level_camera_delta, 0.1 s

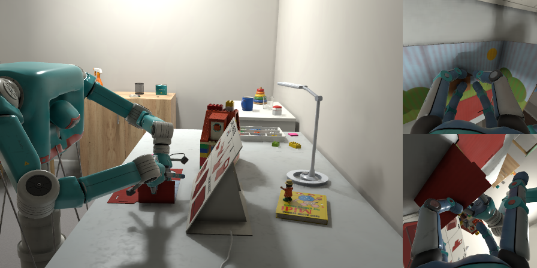R -143 445 1230, 4 42 91, 2 -91 42, 36, tips 0 -25 111, 90 0 114, 0 25 111, -90 0 114. L -141 518 1298, -1 91 -42, 68 -30 -67, 20, tips 0 17 123, 17 0 123, 0 -17 123, -17 0 123. Base. Camera 538, 0 23 97, 100 -2 0

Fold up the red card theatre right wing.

R500502490500500500501t500500500i504500496m500500500r495500496 L499505499500500500509t500500500i507500503m500492503r500500500 B500500500
